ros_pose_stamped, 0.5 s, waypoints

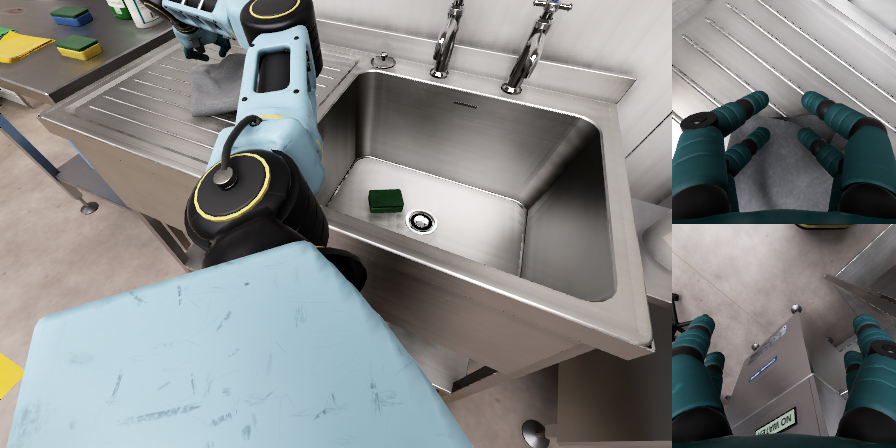R 418 -241 1033, 0 0 -100, 0 100 0, 112, tips 19 -66 131, 19 66 131, -19 66 131, -19 -66 131. L 57 917 965, 19 69 -70, 98 -14 13, 26, tips 19 22 131, 19 -21 131, -19 -21 131, -19 21 131. Camera 77 71 1298, 20 56 -80, 94 -34 0
right_pose: {position: {x: 0.4179, y: -0.2415, z: 1.0333}, orientation: {x: 0.000, y: -1.000, z: 0.001, w: 0.001}}
right_gripper: {position: 0.1117}
right_thumb: {thumb_x: 0.0186, thumb_y: -0.0659, thumb_z: 0.1311}
right_index: {index_x: 0.0186, index_y: 0.0658, index_z: 0.1312}
right_middle: {middle_x: -0.0186, middle_y: 0.0658, middle_z: 0.1312}
right_ring: {ring_x: -0.0186, ring_y: -0.0658, ring_z: 0.1312}
left_pose: {position: {x: 0.0568, y: 0.9171, z: 0.9645}, orientation: {x: -0.678, y: -0.623, z: -0.331, w: 0.205}}
left_gripper: {position: 0.0264}
left_thumb: {thumb_x: 0.0186, thumb_y: 0.0221, thumb_z: 0.1309}
left_index: {index_x: 0.0186, index_y: -0.0205, index_z: 0.1311}
left_middle: {middle_x: -0.0186, middle_y: -0.0208, middle_z: 0.1308}
left_ring: {ring_x: -0.0186, ring_y: 0.0210, ring_z: 0.1307}

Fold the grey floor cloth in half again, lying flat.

right_pose: {position: {x: 0.4180, y: -0.2417, z: 1.0332}, orientation: {x: 0.000, y: -1.000, z: 0.000, w: 0.001}}
right_thumb: {thumb_x: 0.0186, thumb_y: -0.0658, thumb_z: 0.1312}
right_index: {index_x: 0.0186, index_y: 0.0657, index_z: 0.1312}
right_middle: {middle_x: -0.0186, middle_y: 0.0657, middle_z: 0.1312}
right_ring: {ring_x: -0.0186, ring_y: -0.0657, ring_z: 0.1312}
left_pose: {position: {x: 0.0563, y: 0.9192, z: 0.9609}, orientation: {x: -0.678, y: -0.623, z: -0.333, w: 0.205}}
left_gripper: {position: 0.0245}
left_thumb: {thumb_x: 0.0186, thumb_y: 0.0203, thumb_z: 0.1313}
left_index: {index_x: 0.0186, index_y: -0.0202, index_z: 0.1310}
left_middle: {middle_x: -0.0186, middle_y: -0.0207, middle_z: 0.1311}
left_ring: {ring_x: -0.0186, ring_y: 0.0210, ring_z: 0.1310}
